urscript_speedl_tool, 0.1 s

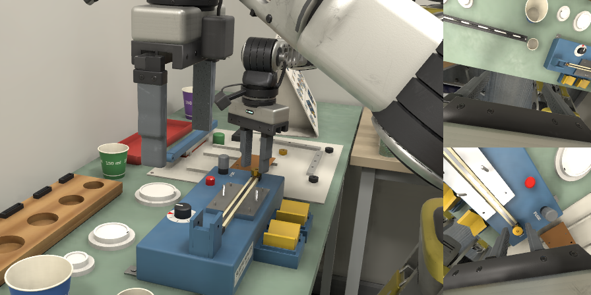R 78 346 936, 0 100 0, -72 0 69, 34. L -34 149 477, 0 100 0, 31 0 95, 110. Base. Camera 1261, 1 32 95, 100 -4 0

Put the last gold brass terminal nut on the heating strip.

speedl(in_tool([-0.108, 0.064, -0.083, 0.00, 0.00, -0.09]), a=5) # right
rq_move(176) # right
speedl(in_tool([0.000, 0.000, 0.000, 0.00, 0.00, 0.00]), a=5) # left
rq_move(0) # left
set_base([0.000, 0.000, 0.00])
